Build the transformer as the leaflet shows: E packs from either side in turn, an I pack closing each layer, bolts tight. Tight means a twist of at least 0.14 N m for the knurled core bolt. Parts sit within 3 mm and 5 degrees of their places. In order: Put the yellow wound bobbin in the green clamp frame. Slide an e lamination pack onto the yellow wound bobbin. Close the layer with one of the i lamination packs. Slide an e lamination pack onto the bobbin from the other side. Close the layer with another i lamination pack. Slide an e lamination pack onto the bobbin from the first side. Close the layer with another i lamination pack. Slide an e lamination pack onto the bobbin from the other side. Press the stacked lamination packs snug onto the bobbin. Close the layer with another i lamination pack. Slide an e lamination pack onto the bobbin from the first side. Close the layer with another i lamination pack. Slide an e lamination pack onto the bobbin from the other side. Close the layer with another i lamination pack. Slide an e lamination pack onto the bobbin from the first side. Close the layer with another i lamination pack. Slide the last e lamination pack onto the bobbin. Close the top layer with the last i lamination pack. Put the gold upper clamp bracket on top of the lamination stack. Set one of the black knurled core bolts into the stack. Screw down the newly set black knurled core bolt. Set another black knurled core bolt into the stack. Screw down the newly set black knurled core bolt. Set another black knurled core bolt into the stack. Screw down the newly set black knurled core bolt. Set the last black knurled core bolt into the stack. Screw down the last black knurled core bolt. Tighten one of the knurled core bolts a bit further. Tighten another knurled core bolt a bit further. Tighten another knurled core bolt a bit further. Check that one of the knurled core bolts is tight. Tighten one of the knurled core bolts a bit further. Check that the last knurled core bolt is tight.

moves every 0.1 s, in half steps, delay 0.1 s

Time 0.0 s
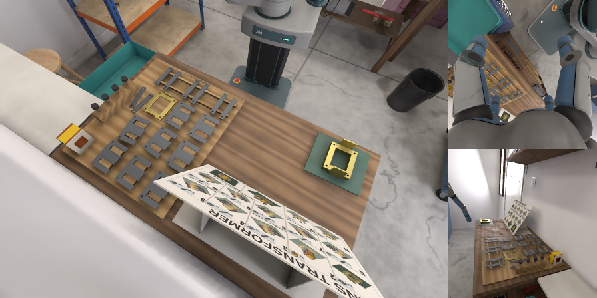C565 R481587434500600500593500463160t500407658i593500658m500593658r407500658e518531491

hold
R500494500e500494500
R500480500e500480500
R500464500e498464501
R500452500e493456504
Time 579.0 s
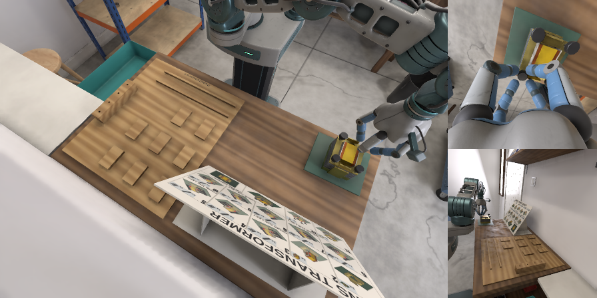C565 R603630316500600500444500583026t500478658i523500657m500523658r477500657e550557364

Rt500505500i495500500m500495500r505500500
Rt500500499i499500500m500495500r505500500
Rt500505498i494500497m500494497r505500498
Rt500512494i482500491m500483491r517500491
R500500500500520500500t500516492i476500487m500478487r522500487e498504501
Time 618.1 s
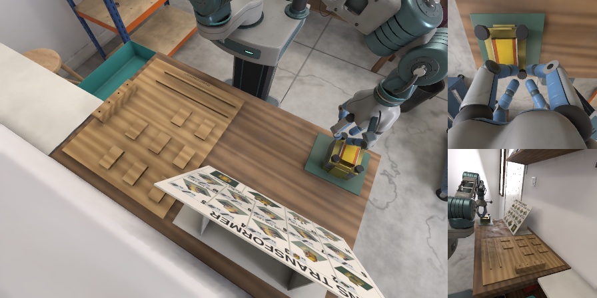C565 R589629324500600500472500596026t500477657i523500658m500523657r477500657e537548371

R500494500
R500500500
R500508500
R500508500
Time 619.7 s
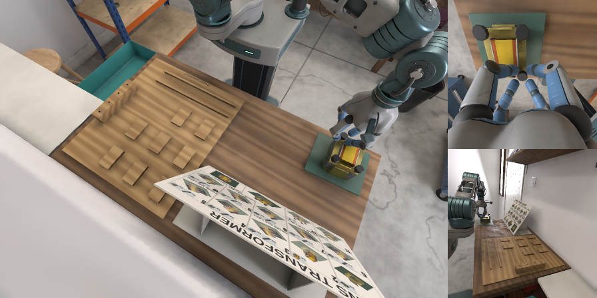C565 R589630324500600500473500596022t500480657i520500658m500521658r479500657e537549371

Rt500499500i500500499m500495500r505500500
Rt500503498i496500498m500496498r503500498
Rt500511494i484500491m500485491r515500492
R500500500500510500500t500518491i473500485m500475485r524500485
R498500501500536500500t500516492i476500487m500477487r522500488
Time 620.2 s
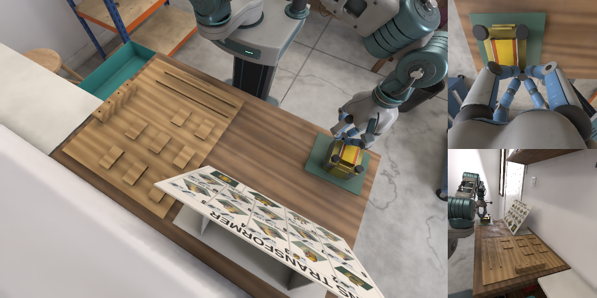C565 R589630324500600500472500596018t500481657i519500657m500518657r483500657e537549371

R500498500500558500500r522500488
R500498500500568500500t500516491i474500484m500475484r524500485
R500498500500568500500t500518490i471500482m500472482r527500483
R500498500500568500500t500519490i470500481m500471482r528500482e500502500
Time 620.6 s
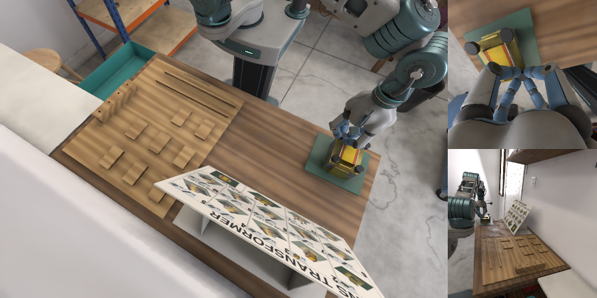C565 R589630324500600500509500600015t500483656i518500657m500517657r483500657e537548371

R500498500500568500500
R500498500500568500500
R500498500500568500500
R500498500500568500500
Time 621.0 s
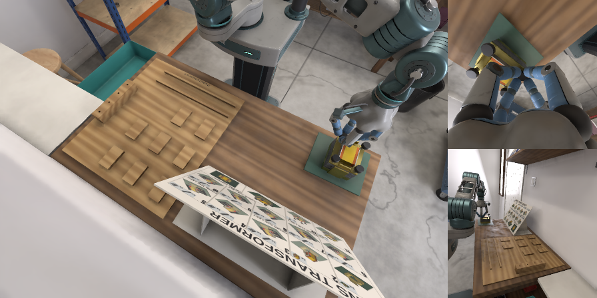C565 R589630324500600500557500582015t500483656i517500657m500517657r483500657e537548371

R500500500500570500500e499504498
R498510501501570502500t500511493i479500486m500480486r519500487
R498510501501570502500t500512492i478500485m500479485r520500486
R500510500501570502500t500513492i477500485m500478485r521500486
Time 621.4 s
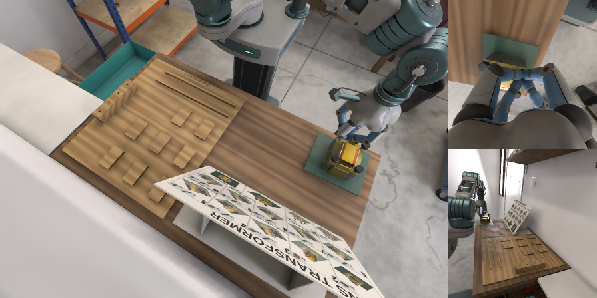C565 R589629324500600499590500544003t500489654i511500654m500511654r490500654e537548371

R500512500500570500500
R500512500500570500500
R500512500500562500500e499510498
R500512500501544502500
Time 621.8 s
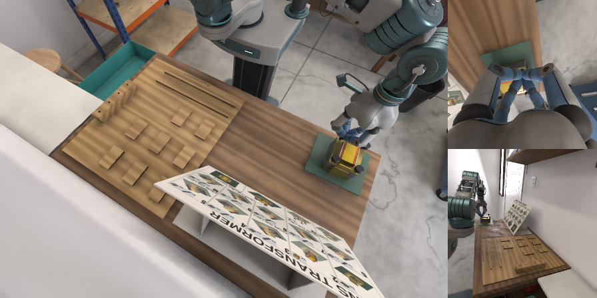C565 R589629324500600499600500494003t500488654i511500654m500511654r489500654e537547371

R500512500500532500500
R502500499500494500500
hold
hold
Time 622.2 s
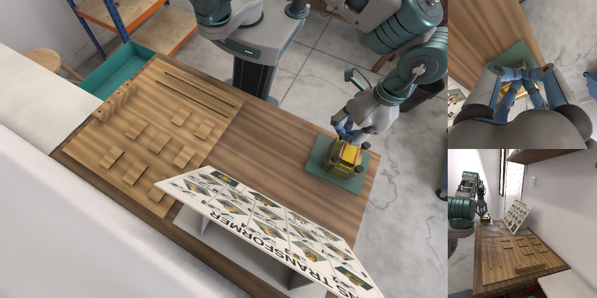C565 R589629324500600499597500477004t500488654i511500654m500511654r488500654e537548372

hold
hold
R500504500500520500500
R500508500500538500500
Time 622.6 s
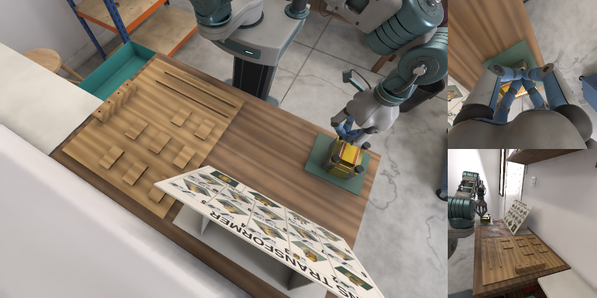C565 R589629324500600499598500478004t500488654i511500654m500511654r488500654e537548372

R500510500500530500500
hold
hold
hold
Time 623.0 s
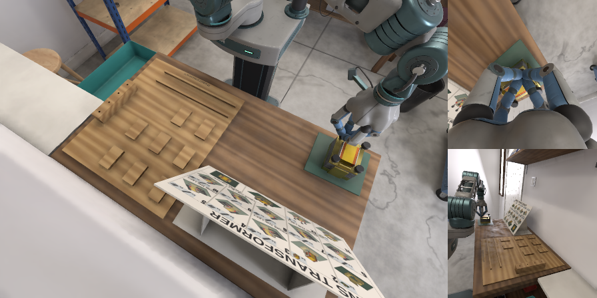C565 R589629324500600499593500462004t500488654i511500654m500511654r488500654e537548372

R502500499500500500500
hold
hold
hold
R500500500500500500500
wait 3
Rt500513492i478500485m500478485
R500506500500502500500t500507496i486500491m500486491r514500491
R501510502t500497501i501500499m500501499r499500499
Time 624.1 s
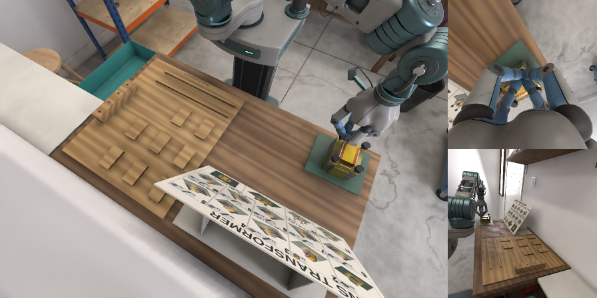C565 R589629324500600499593500463004t500488654i511500654m500511654r488500654e537547372

Rt500490503i510500503m500511503r490500503
Rt500489504i512500504m500513504r488500504
Rt500487504i513500504m500510503r489500504
Rt500490504i505500502
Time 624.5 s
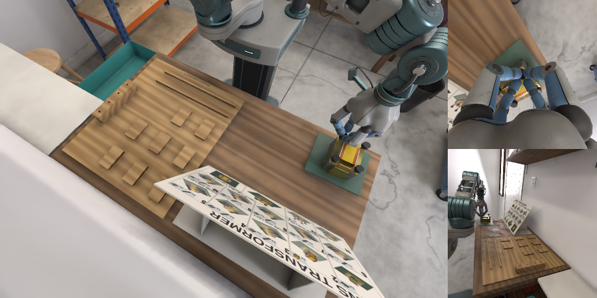C565 R589629324500600499593500462017t500482656i518500656m500518656r482500656e537548372

Rt500497501i501500500m500501500r498500500
R500496500t500502500r501500500
R500488500t500504499r501500500
R499484498
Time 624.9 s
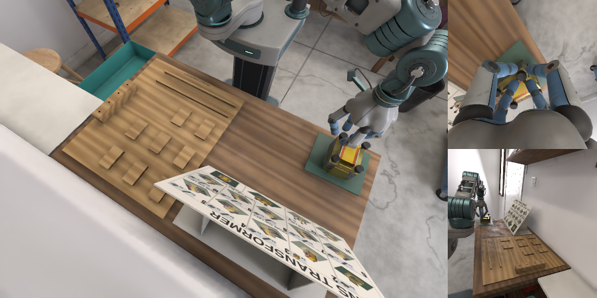C565 R589630324500600499593500462029t500475659i523500658m500523657r477500658e537548372

hold
R498498501
hold
hold
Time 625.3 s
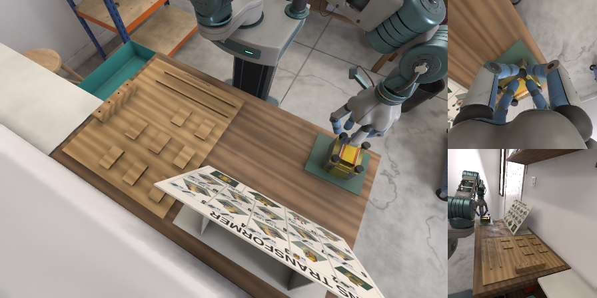C565 R589628324500600499593500462026t500477658i523500657m500523657r477500658e537547372

R500490500500502500500
R500482497500504500500
R503474487500516500500
R505472478500534500500
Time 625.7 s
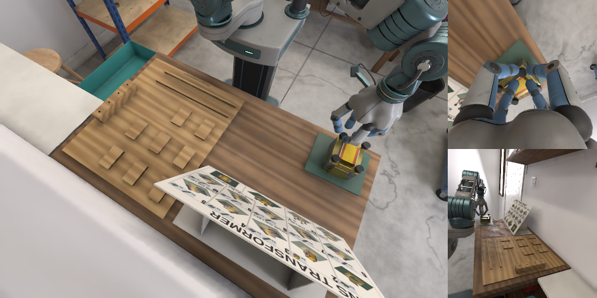C565 R589626324500600499592500461026t500477658i523500657m500523657r477500658e537546372

R508476462500554500500
R510484448500572500500
R511494440502582499500
R509502438500584500500
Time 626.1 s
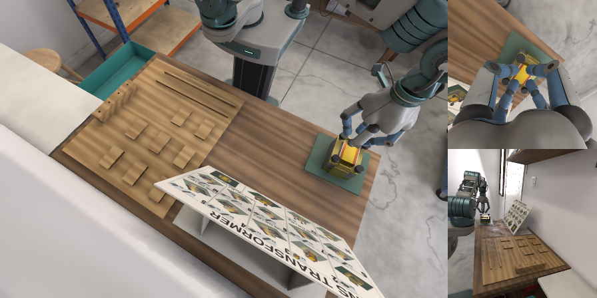C565 R590621316500600500571500429026t500477658i523500657m500523657r477500658e540547367

R508506440500582500500
R510510446500576500500e527532463
R508516455499562498500e520528471
R505520468497546500500e516524482
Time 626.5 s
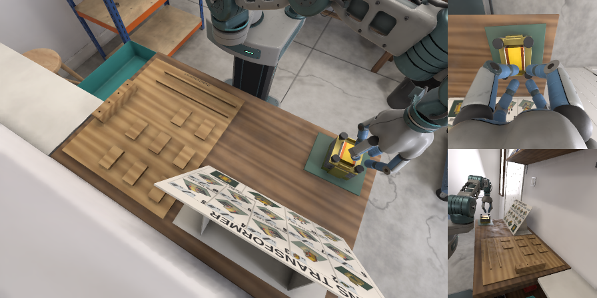C565 R592622303500600501517501402026t500477658i523500657m500523657r477500658e546553358

R502522483497528500500
R502524493500514500500
R499522498
R500516500
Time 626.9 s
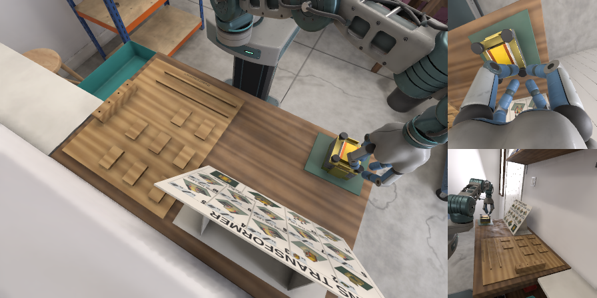C565 R593627299500600501493501400026t500477658i523500657m500523657r477500658e548557355

R500508500
hold
R500500500
hold
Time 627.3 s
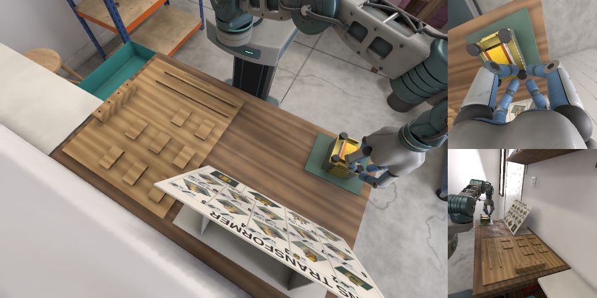C565 R593629298500600501493501400026t500477658i523500657m500523657r477500658e548558354

hold
hold
R500506500
R500510500
R500508500
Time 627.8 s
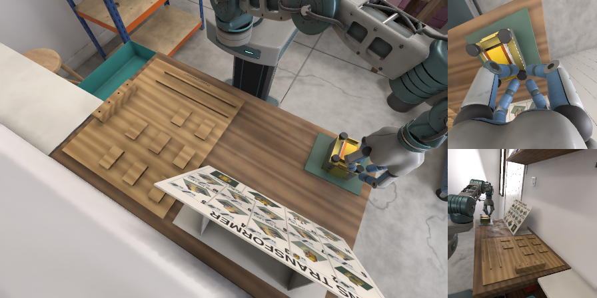C565 R593630298500600501493501400026t500477658i523500657m500523657r477500658e548558354

hold
hold
Rt500506500i495500500m500496500r505500500
hold
Rt500506500i495500500m500496500r506500500
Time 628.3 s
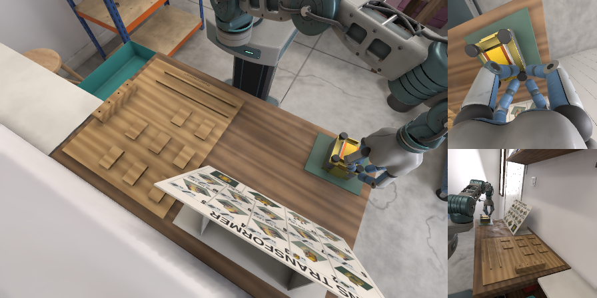C565 R593630299500600501493501400022t500480658i521500657m500521657r479500658e548558354

Rt500500499i495500500m500496500r501500499
Rt500506497i494500497m500494497r507500496
Rt500513493i482500490m500483491r519500490
R500502500497514500500t500521488i473500482m500473483r529500482
R499502498497540500500t500521488i471500481m500471482r531500481
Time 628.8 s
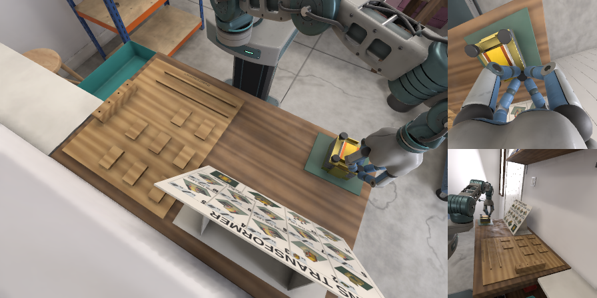C565 R593630299500600501493501400017t500482657i518500657m500518657r481500657e548558354

R499500498500558500500m500472482
R500500497502564499500
R500502497500566500500
R500508500500566500500t500514492i481500488m500483489r523500485
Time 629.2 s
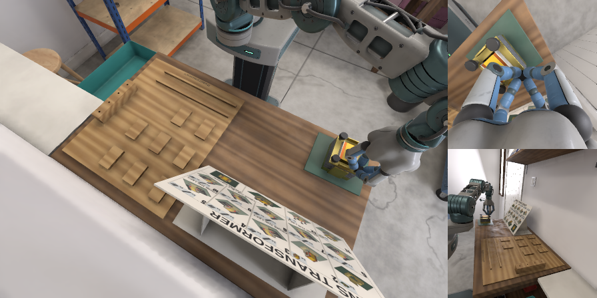C565 R593629299500600500458500409005t500487655i511500654m500511653r486500656e548557355

R500512500501566502500i481500487m500482488r521500486
R500512500501566502500t500514492i479500486m500480487r522500485e502508499
R500512500500556500500m500479486r523500484
R499512498500540500500
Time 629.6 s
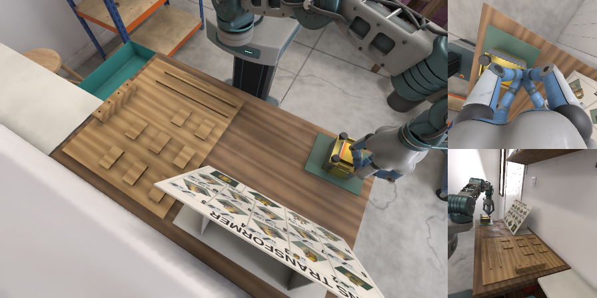C565 R593629299500600500421500439004t500489654i511500654m500511653r489500654e549556355

R502502499500496500500
hold
hold
hold
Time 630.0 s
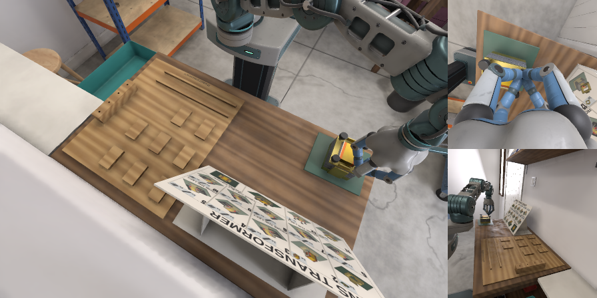C565 R593629299500600500417500445004t500489654i511500654m500512654r488500654e549556355

hold
R500504500500520500500
R500510500500538500500
R500510500500530500500
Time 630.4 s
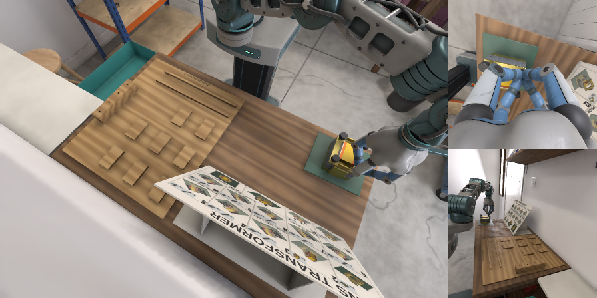C565 R593629299500600500412500453004t500489654i512500654m500512654r489500654e549556355

hold
hold
R500512500501502502500
hold
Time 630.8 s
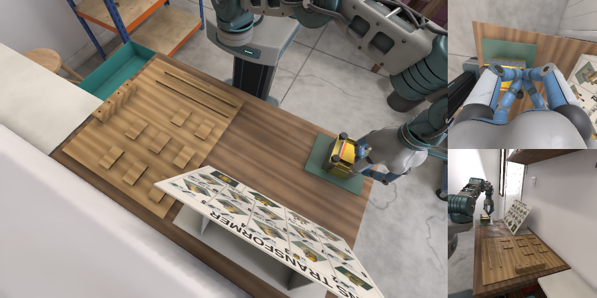C565 R593629299500600500408500461004t500489654i512500654m500512654r489500654e548556355

hold
R502502499500500500500
hold
hold
hold
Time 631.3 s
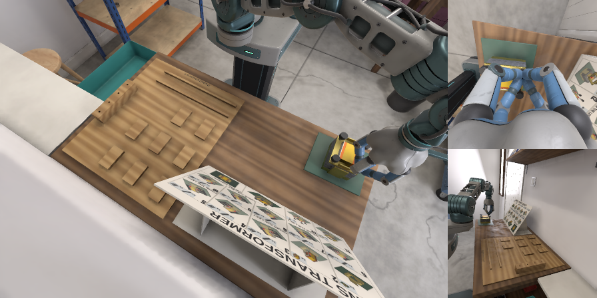C565 R593629299500600500408500460004t500489654i512500654m500512654r489500654e549556355

R500500500500500500500
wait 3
R500502500m500479486r522500485
R500506500500502500500t500507495i486500491m500487492r514500491
R500510500500504500500t500496501i501500500m500501500r499500500
R500512500t500489503i510500503m500510503r490500503
R500510500501502502500t500488504i512500504m500512504r488500504
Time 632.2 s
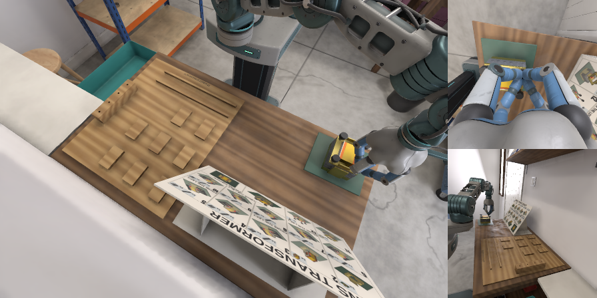C565 R593629299501600500408500461004t500488654i512500654m500512654r488500654e548555355

R500510500t500490503i514500505m500511504r486500505
Rt500497501i507500502m500505502r484500506
R500508503i502500500r483500506
R501500502t500501500i499500500m500499500r491500504
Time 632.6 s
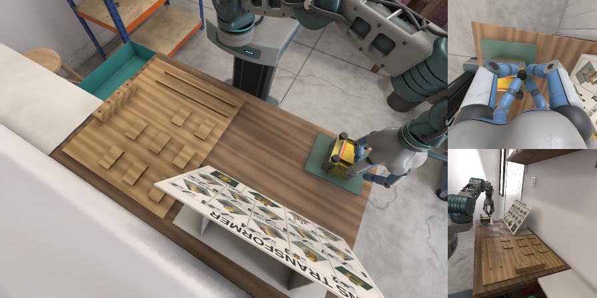C565 R593630299500600500408500462028t500476658i524500658m500523658r481500656e549556355

R500488500m500499500r501500500
R500486500i499500500r505500499
R500490500
Rr503500499
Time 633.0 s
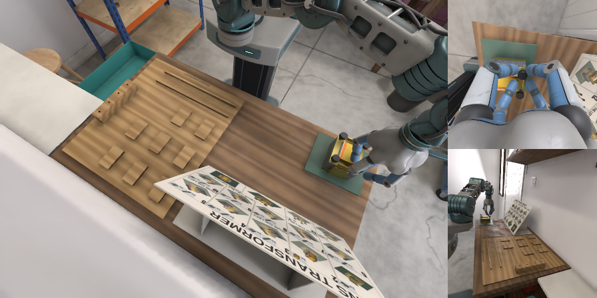C565 R593628299500600500408500462026t500477658i523500658m500522658r474500659e549555355

hold
hold
R500490500t500493500i506500500m500507500r494500500
R497480503500496500500t500482500i518500500m500519500r482500500
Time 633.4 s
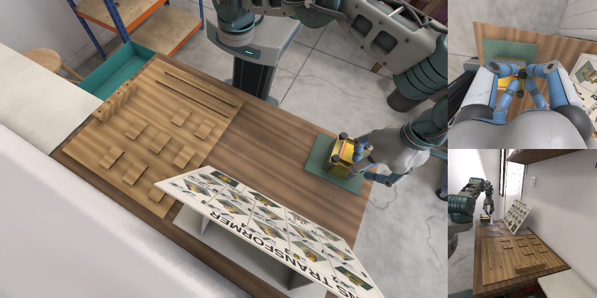C565 R593628299500600500408500462026t500477658i523500658m500522658r477500658e549555355

R488468510500480500500t500471500i529500500m500530500r471500500
R475460517500462500500t500471500i531500500m500531500r469500500
R462452526500442500500
R454450535500424500500r489500499
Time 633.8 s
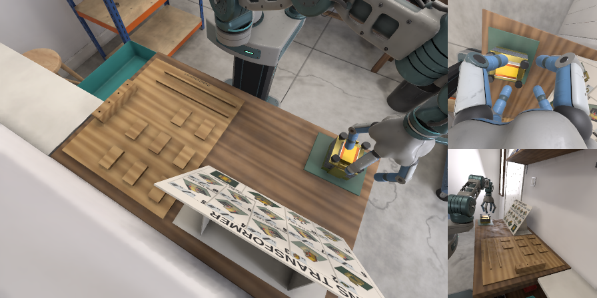C565 R590620301500600500417500444087t500446658i552500658m500552658r448500658e546551357

R451450537500416500500e447464533
R452452536501418502500e450470530
R458460531503430500500
R467470526503446500500
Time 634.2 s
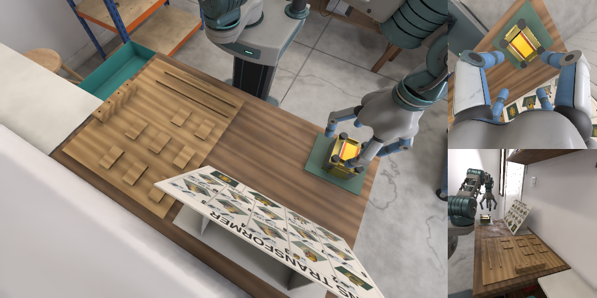C565 R580610309500600499464499407099t500441658i559500658m500559658r441500657e535543365

R478482518501464502500
R488490510501480502500
hold
hold
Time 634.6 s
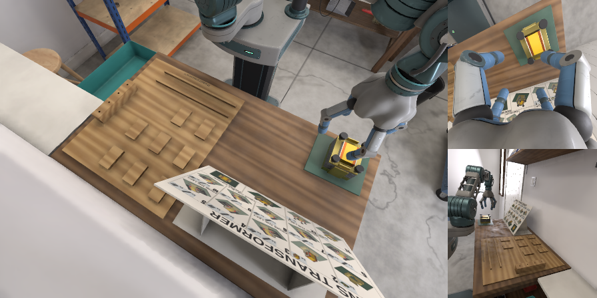C565 R576606312500600500487500401099t500441658i559500658m500559658r441500657e530539368

R499500498500500500500
R500500500
hold
hold
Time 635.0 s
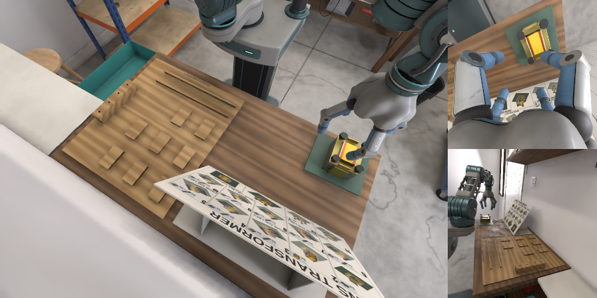C565 R575606312500600500487500401099t500441658i559500658m500559658r441500657e530539368

hold
hold
hold
hold
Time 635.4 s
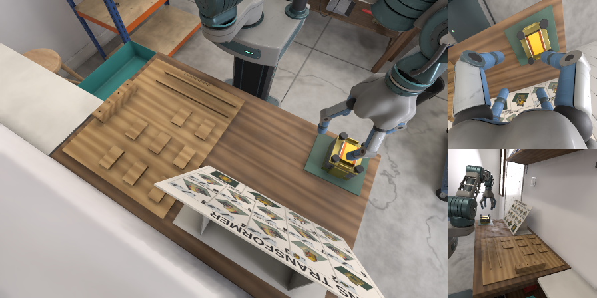C565 R575606312500600500487500401099t500441658i559500658m500559658r441500657e530539368

done
